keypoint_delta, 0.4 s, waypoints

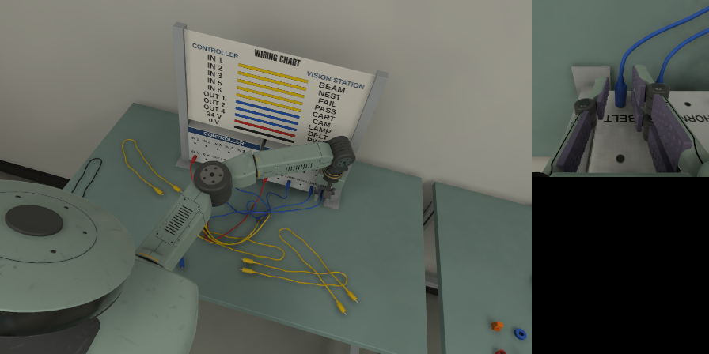R 304 967 790, 4 98 17, -97 0 25, 24. Base. Camera 1041, 9 75 66, 99 -12 0

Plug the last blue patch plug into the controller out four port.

R477479480495500508492500493 B500500500
